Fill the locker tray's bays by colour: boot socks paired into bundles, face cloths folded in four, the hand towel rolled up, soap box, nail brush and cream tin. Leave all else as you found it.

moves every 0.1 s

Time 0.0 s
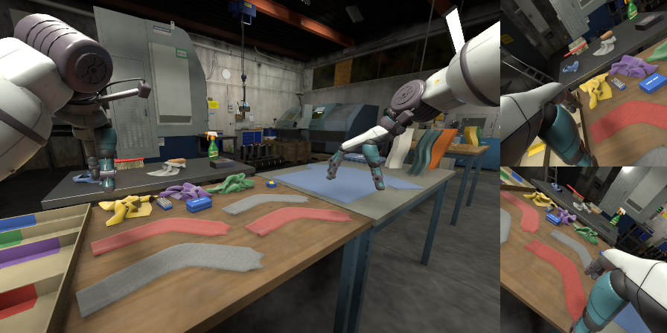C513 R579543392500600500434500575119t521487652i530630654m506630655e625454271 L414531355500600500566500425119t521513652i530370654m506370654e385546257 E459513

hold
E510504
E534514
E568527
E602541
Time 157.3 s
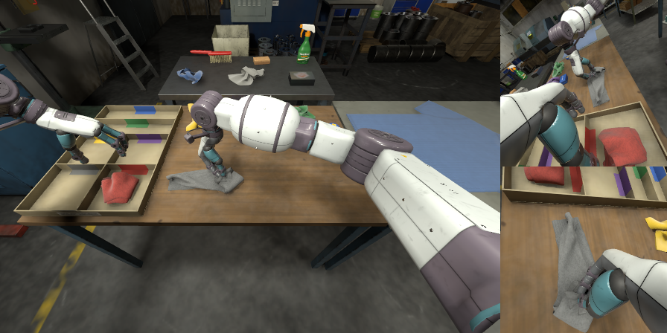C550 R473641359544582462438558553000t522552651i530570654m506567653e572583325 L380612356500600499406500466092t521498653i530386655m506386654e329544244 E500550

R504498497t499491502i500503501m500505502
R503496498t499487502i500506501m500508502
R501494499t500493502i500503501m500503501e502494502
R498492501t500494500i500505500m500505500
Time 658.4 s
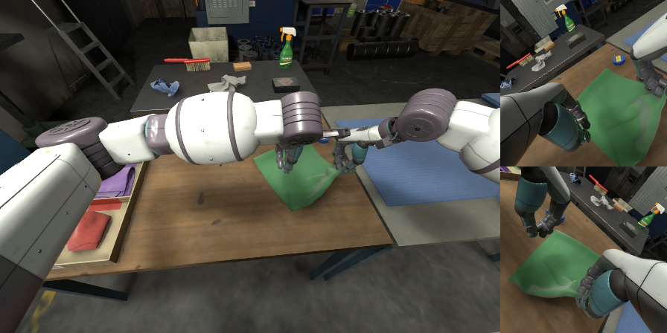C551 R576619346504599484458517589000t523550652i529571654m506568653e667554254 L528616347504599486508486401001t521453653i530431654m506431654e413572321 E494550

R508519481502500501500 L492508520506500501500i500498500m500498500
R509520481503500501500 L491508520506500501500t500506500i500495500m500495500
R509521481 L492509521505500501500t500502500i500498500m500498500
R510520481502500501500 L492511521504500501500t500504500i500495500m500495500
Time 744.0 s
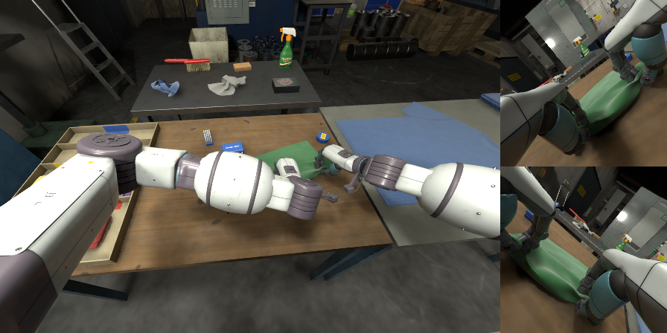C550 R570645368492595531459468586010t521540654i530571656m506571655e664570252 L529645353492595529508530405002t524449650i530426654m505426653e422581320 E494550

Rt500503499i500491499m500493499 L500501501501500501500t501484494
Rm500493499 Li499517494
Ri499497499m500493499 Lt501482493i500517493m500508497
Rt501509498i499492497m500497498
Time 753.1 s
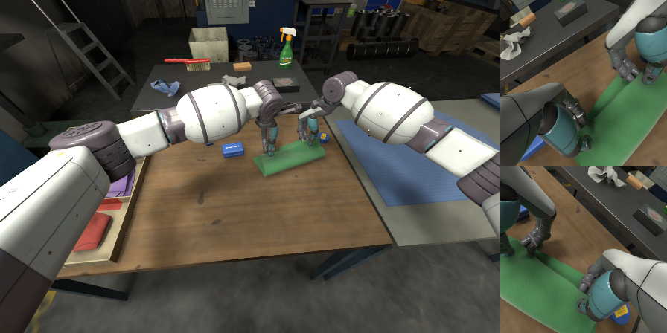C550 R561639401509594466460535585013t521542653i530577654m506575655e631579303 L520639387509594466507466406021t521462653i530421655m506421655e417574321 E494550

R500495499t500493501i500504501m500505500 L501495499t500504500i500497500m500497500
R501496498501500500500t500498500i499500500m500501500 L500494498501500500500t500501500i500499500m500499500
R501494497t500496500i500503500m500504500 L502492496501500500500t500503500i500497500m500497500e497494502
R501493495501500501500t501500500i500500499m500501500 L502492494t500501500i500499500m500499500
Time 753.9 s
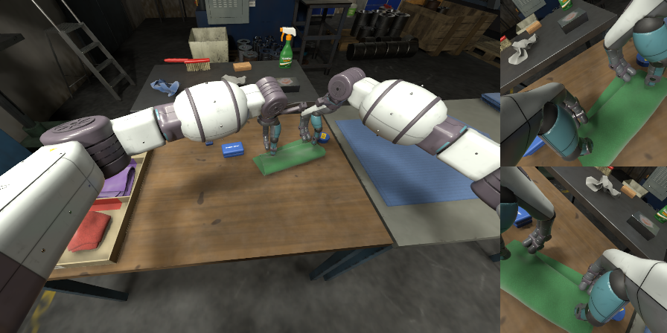C550 R562634398508595470459531586030t521533653i530583655m506583655e634578300 L521633384509595469507469405031t521468653i530417655m506416655e415572322 E494550

R500500500
hold
hold
hold
R501500500 L501500500
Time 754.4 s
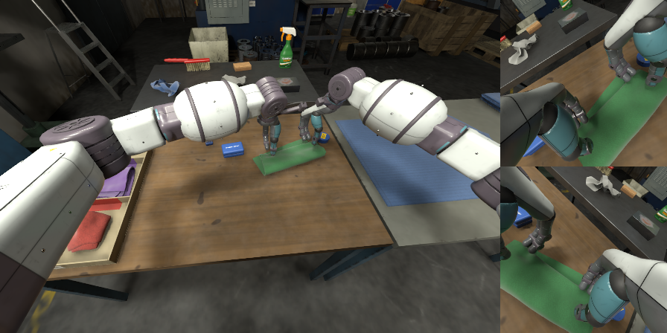C550 R562634398508595469459531586031t521532653i530584654m506584655e634578300 L521633384509595469507469405032t521468653i530416655m506416655e415572322 E494550

R502500500 L502501500 B500501500
R503500500 L503500500 B501503500
R504500500e502496499 L503500500 B501504500
R504500500 L504500500 B501505500
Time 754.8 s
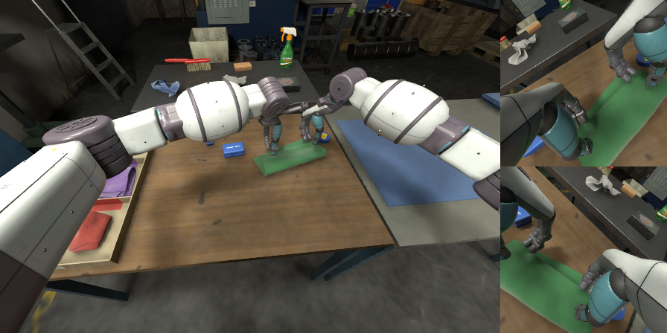C551 R563634398508595469459531586031t521532653i530584654m506584655e635578299 L522634384509595469507469405032t521468653i530416655m506416655e416572322 E494550

R505500500 L505501499 B501505500
R506501498 L507500498 B501506500
R508500499 L508499499 B501507500
R509500499 L509499500 B502509500
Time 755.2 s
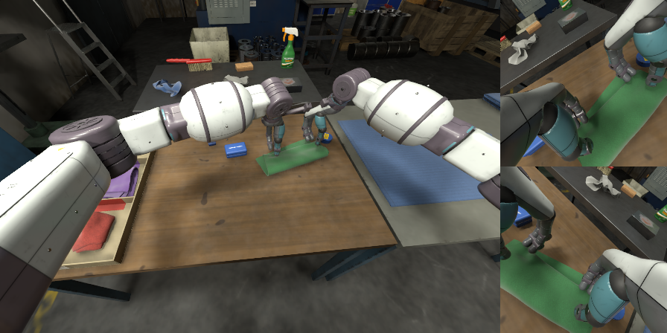C551 R566634398508595469459531586031t521532653i530584654m506584655e636577298 L525634384509595469507469405032t521468653i530416655m506416655e418572322 E494550

R509500499 L509500499 B502510500
R510500499 L510500499 B502511500
R511500499 L512501499 B502511500
R513499499 L513500499 B503512499
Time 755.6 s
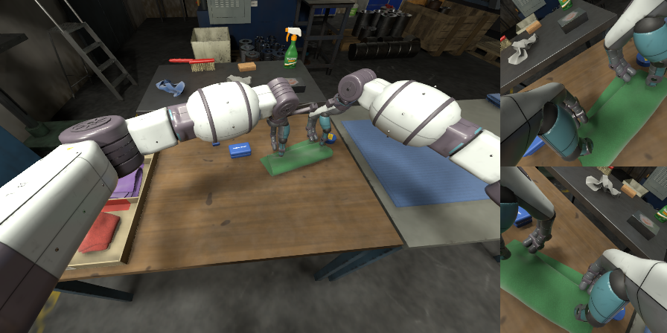C550 R570634397508595469459531586031t521532653i530584654m506584655e639576296 L530634384509595469507469405032t521468653i530416655m506416655e422572323 E494550

R514500499 L514500499 B503512499
R514500499 L514500499 B503513500
R514500499 L514500498e512497503 B503514500
R515500498 L515500498 B503515500
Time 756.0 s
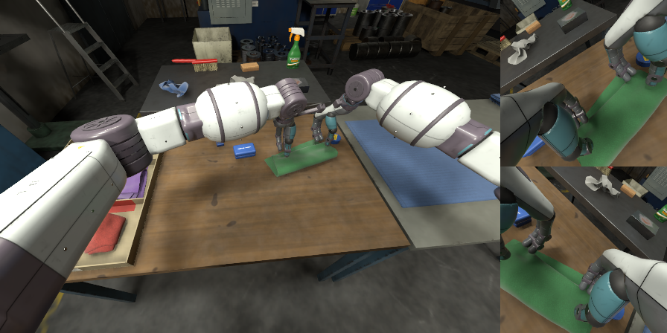C551 R576634397508595469459531586031t521532653i530584654m506584655e641575294 L535634383509595469507469405032t521468653i530416655m506416655e427573324 E494550

R516500498 L516499498 B503516500
R516500498 L516501498 B503516500
R517500499 L517500499 B503516500
R518500498 L518500498 B504517499
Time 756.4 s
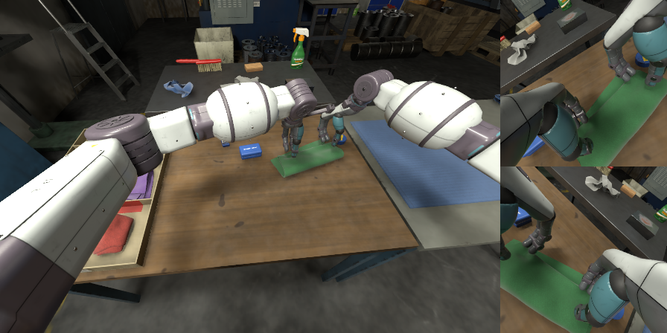C551 R583634396508595469459531586031t521532653i530584654m506584655e644574291 L542634382509595469507469405032t521468653i530416655m506416655e433573325 E494550

R518501498 L518500498 B504518500
R518500498 L518500498 B504518500
R517500499 L517500499 B503518500
R519499498e508493494 L518500498e516497503 B503518499
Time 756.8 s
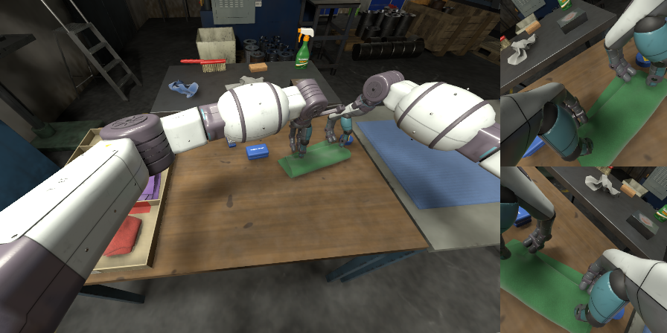C551 R590634395508595469459531586031t521532653i530584654m506584655e647573288 L549634382509595469507468405032t521468653i530416655m506416655e440573325 E494550

R519500498 L519500497 B504518499
R519499498 L519500498 B504518500
R519500499 L519500499 B504518500
R519501499 L518500499 B504518500
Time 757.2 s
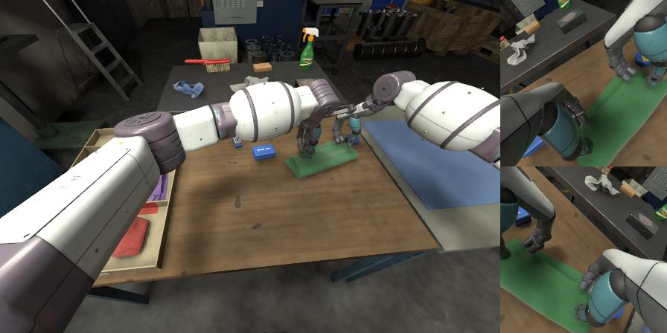C551 R598634395508595469459531586031t521532653i530584654m506584655e649571285 L557634381509595469507468405032t521468653i530416655m506416655e447572326 E494550

R519500498 L519500498 B504518500
R519499498 L519500498 B503518500
R518500498 L519500497 B503518500
R518500498 L517499498e516496500 B504518499
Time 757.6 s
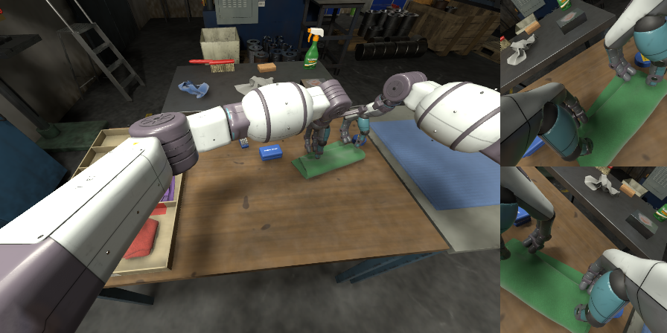C550 R605634394508595469459531586031t521532653i530584654m506584655e651570283 L564634380509595469507468405032t521468653i530416655m506416655e454572326 E494550

R517500498 L518500498 B504517500
R517500498 L517500499 B504516500
R517501498 L517501498 B503516500
R517500498 L516500499501500500500 B503516499
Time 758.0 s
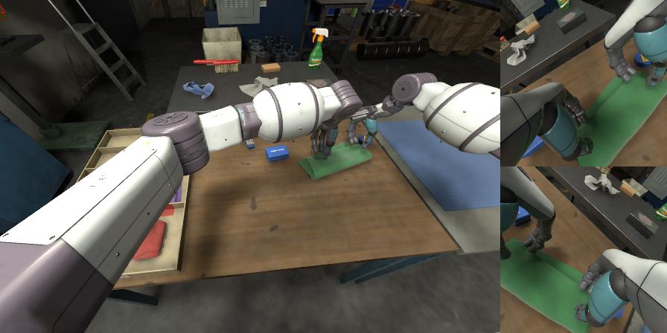C551 R612634393508595469459531586031t521532653i530584654m506584655e653569280 L571634379509595469507468405032t521468653i530416655m506416655e461571325 E494550

R515500499 L516500498 B503515499
R514500499 L515499498 B503515500
R515500499 L514500499 B503514500
R514500499 L514500499 B503513500
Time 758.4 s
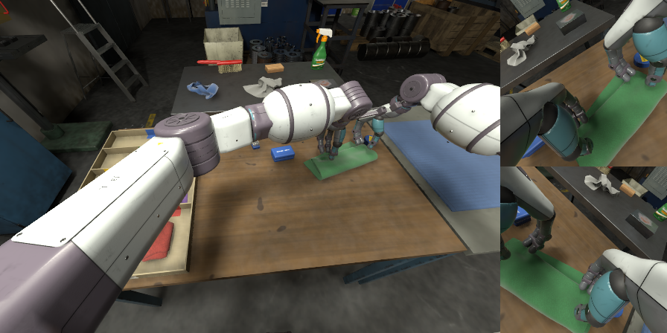C551 R618634392508595469459531586031t521532653i530584654m506584655e654568279 L577634379509595470507469405032t521468653i530416655m506416655e467571324 E494550

R513500499 L512500499 B502512500
R512500498 L513500498 B502512500
R511500498 L511500498e511496499 B502511500
R510499499 L510500499 B502510500
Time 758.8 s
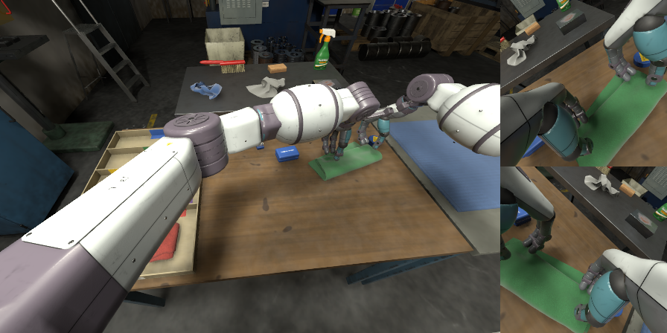C550 R623634392508595470459531586031t521532653i530584654m506584655e655568277 L582634378509595470507469405032t521468653i530416655m506416655e472571324 E494550

R509501500 L509500500 B502509500
R509501499 L509501499 B502508500
R507500499 L508500500 B502507500
R506500499 L507499499 B501506500
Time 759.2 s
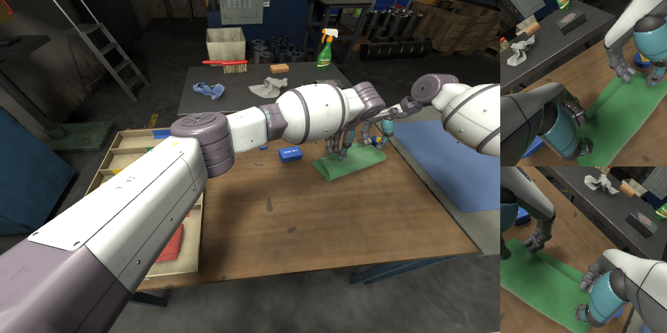C551 R626634392508595469459531586031t521532653i530584654m506584655e655567276 L585634378509595470507469405032t521468653i530416655m506416655e475570323 E494550

R505500500 L505500499 B501505500
R505500500 L504500499 B501504500
R503500500 L503500500 B501503500
R502501500
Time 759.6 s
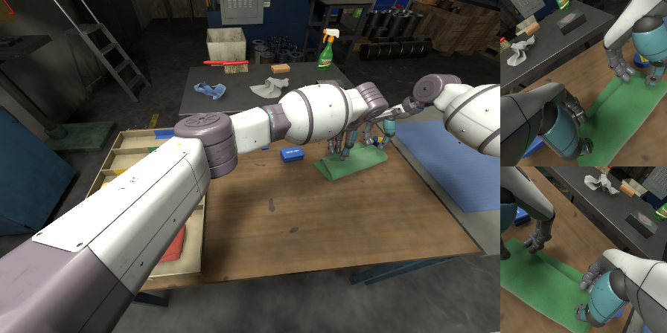C551 R628634392508595469459531586031t521532653i530584654m506584655e655567276 L587634378509595470507469405032t521468653i530416655m506416655e477570323 E494550

B500501500
hold
hold
L500500500
hold
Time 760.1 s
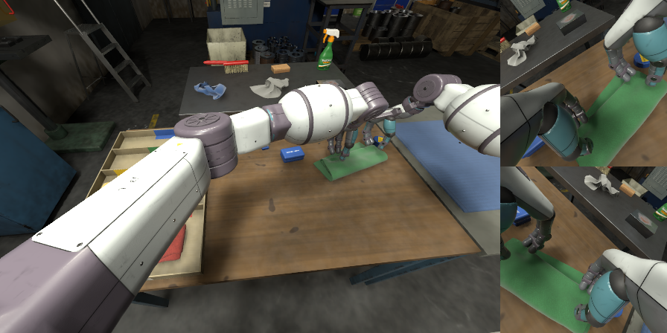C550 R628634392508595469459531586031t521532653i530584654m506584655e655567276 L587634378509595470507469405032t521468653i530416655m506416655e477570323 E494550

hold
hold
R499500497502499501500 L500500496502499501500t500501500i500499500m500499500
R499500495505497502500t500499500i500501500 L500500492505498502500
R499499491508496502500t500497500i500503500m500503500 L499500487508496503500t500503500i500498500m500498500
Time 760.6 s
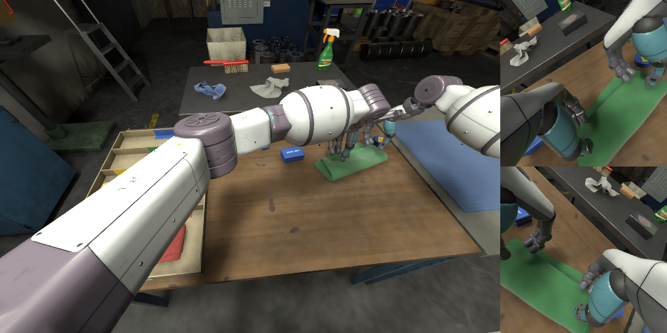C551 R627634391507596472457528586031t521532653i530584654m506584655e657567274 L587634376508596473509472404033t521468653i530415655m506415655e477570323 E494550

R498498489510495503500t500499500i500501500m500501500 L499500484510495503500t500502500m500499500
R498499487511494504500t501496500i500503500m500503500 L500500482510494504500t500503500i500497500m500497500
R499500487512494505500t501499500i500501500m500501500 L501501483511494504500t500501500i500499500m500499500
R502501487512495505500t500496500i500504500m500504500 L502501484511495505500t500504500i500496500m500496500
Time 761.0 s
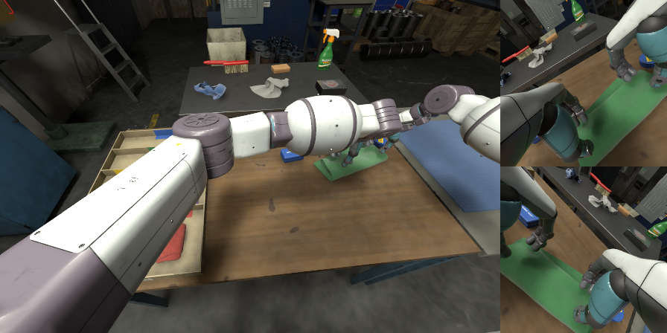C550 R627634387505599488450513585037t521529653i530587655m506587655e662563264 L586634371505599488518487402038t521471653i530413655m506413655e476571323 E494550

R504503487513497505500t500499500i500501500m500501500 L503502485512497506500t500501500i500499500m500499500
R505504487514498506500t500496500i500504500m500504500 L504504485514498506500t501504500i500496500m500496500
R506507485515499507500t500499500i500501500m500501500 L505508485515499507500t501501500i500499500m500499500e513512492
R506509485515500507500t500496500i500504500m500504500 L505510486515500507500t500504500i500496500m500496500e515522489
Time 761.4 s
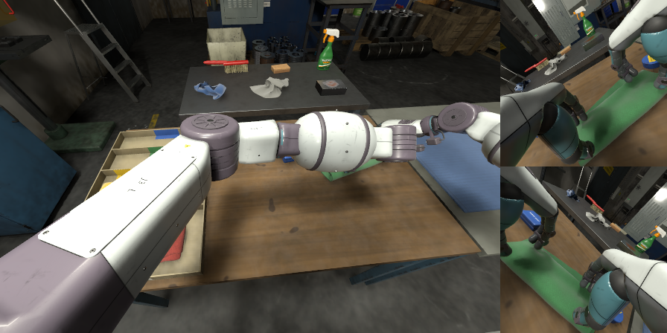C550 R628635383498600507446493584043t521526653i530590655m506590655e667556251 L587636366498600507521507403044t521474653i530409655m506409655e480572322 E494550

R506511488515500507500t500499500i500501500m500501500 L506511488515500507500t500501500i500499500m500499500e515524487
R505511493512500506500t500496500i500504500m500504500 L504510492512500505500t500504500i500496500m500496500e512519489
R503510497509500504500t500493500i500506500m500506500 L503509495508500504500t500505500i500496500m500496500e509515491
R501510499505501502500t500494500 L501509499505500503500e505514493
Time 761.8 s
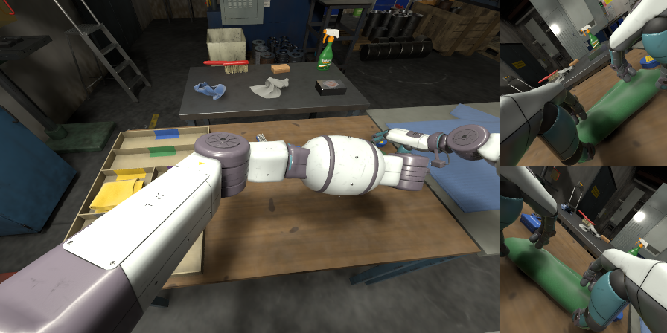C550 R629639380490597524448475581052t521522653i530594655m506595655e670551245 L589639363491597523520525405052t521478653i530405655m506405655e484580317 E494550

R500510500503501501500t501500500i500499500m500499500 L500511500503500502500e503515493
R500509500502500501500t500499500i500501500m500501500 L500510501502500501500e502514493
R500508500t500498500 L501509500e501513493
R500508499501500501500 L501508499502500500500e501513494
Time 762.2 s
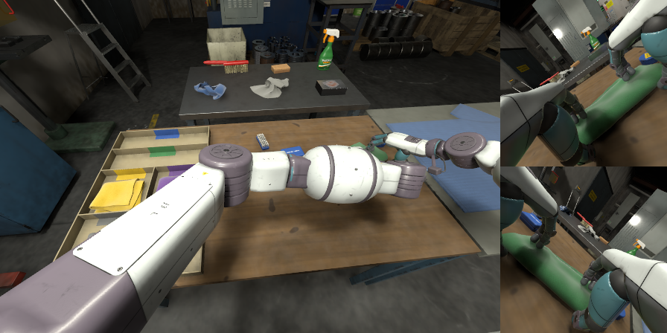C551 R629643380489596527448472581057t521519653i530597655m506597655e670552245 L589643363489596526519528406056t521480653i530404655m506404655e485586314 E494550

R500506500 L500505499e501512494
R500504500501500500500 L500503500e500508496
R500502500
hold
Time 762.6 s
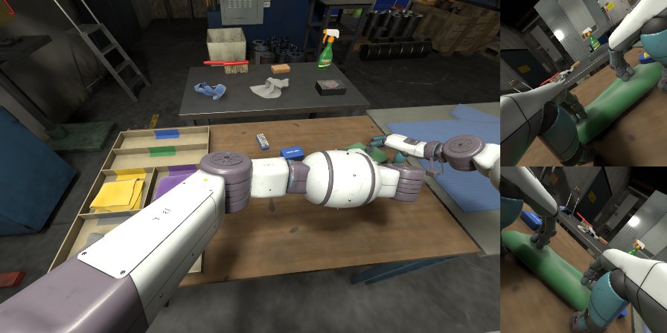C550 R629644380489595528449470581059t521518653i530597655m506598655e670553245 L589644363489595528519529406056t521480653i530404655m506404655e486589313 E494550

hold
Li499499500
Rt500502500i500498500m500498500 Lt500498500i500502500m500502500
R499503502t500503500 L499502501500500501500t500496500e500504498
R498503503t501508499i500495499m500497499 L499502502t501491499i500505499m500503499e499508497
R497504503t501517498i500490499m500494499 L499502503t501483498i500510499m500505499e499510496
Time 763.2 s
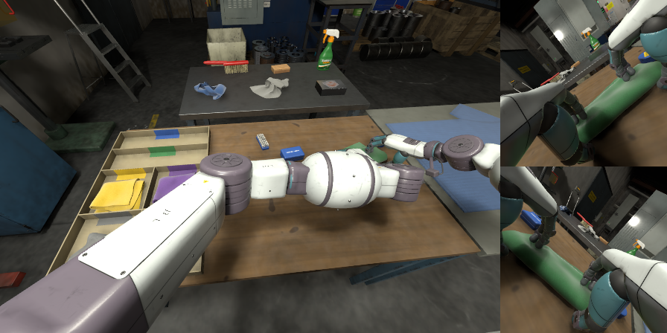C550 R629644380489595528449471581053t521522653i530595654m506596655e669553245 L589644363489595528519529406050t521476653i530406654m506406655e485590312 E494550

R497503503t501518497i500489498m500493498 L498502504t501482497i500511498m500506498e498509496
R498502504t502521495i500486497m500491498 L498501504t501479495i500515497m500509498e498505497
R499501504t501518495i500487497m500491498 L498501503t502481495i500514497m500510498
R499501504t501514497i500489498m500492499 L498501503t501486496i500511498m500509499
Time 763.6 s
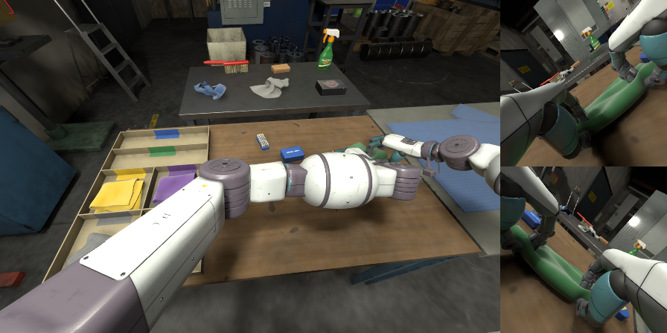C551 R628645381489595528449470580017t523545648i530580652m506585652e669555246 L588645364489595528519529406013t523452648i530422652m506416652e485593311 E494550

R499500504t500510498i499491499m500493500 L498501503t501491498i500509499m500507500
R498501504500500501500i499491499m501494500 L499501503m500505500
Rt500510497i500489498m501494499 L499501503t500491497i499510497m500506499
R499502503501500501500t500511497i500488497m500494499 L499502503501500501500t500490497i499510497m500506499
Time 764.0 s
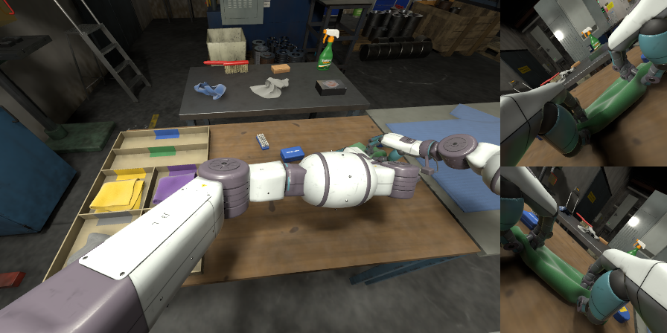C550 R628645383488595528449470580010t523548649i530577653m506579653e669556247 L588645365489595528519530406008t523451649i530423653m506422653e484593312 E494550

R499501503t501513496i500487497m500494499 L498502504t501488497i499511497m500506499
R498502504502500500500t501514495i500486496m500493498 L498502504t501486495i500513496m500506498
R499502504502500500500t501515495i500485496m500493498 L498501504501500500500t501485495i500514496m501506498e498506498
R499504505502500501500i499485495m500493498 L498501504t501484494i500515495m501506498e499507497
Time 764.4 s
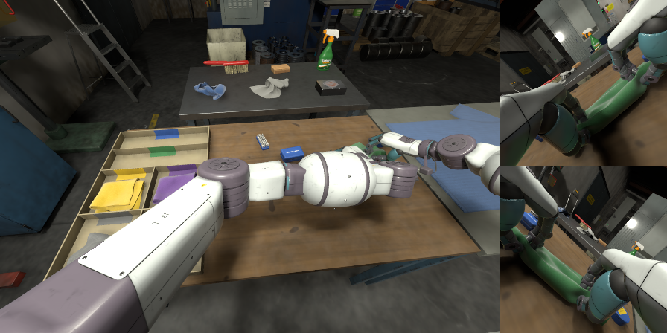C550 R627645384487594530449468580007t524549649i530576653m506577653e669557247 L587645367488595529519531407007t523451650i530424653m506424653e484593312 E494550

R499504505 L499502504
R499504504501500501500t501516495i499484495m500493498 L499501505501500501500i499515495m500507498
R499504504502500500500m501493498 L499501504t501483494
R500504503t501517494m501492497
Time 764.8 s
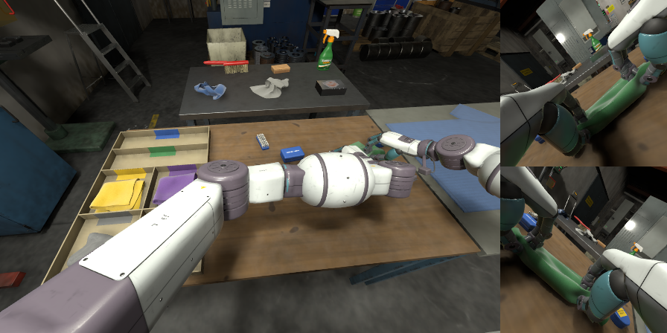C550 R627645385486594532449465579006t523549650i529576654m506576654e668559247 L587645368487594530519532407006t523451650i529424653m506425653e484594311 E494550

Ri500483494m501491497 L500501503i500516495
Rt501518493i500482494 L500502502t502482493m500507497
hold
Li500517494
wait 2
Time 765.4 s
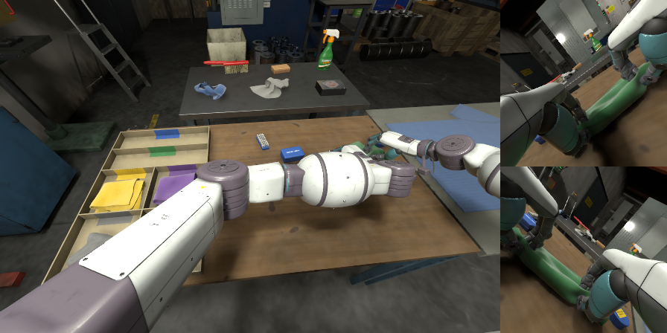C550 R627644386487593533449465579006t524549650i530576654m506575654e668559247 L586645368487594530519532407006t523451650i531425654m506425653e484594311 E494550

R500501501497499499500 L500498502498500499500m501508497
R500497501494499498500 L500494502495500498500
R500491502490500496500 L500489503491500496500
R500486501487500495500t501519493m500491497 L501485503488500495500t501481493
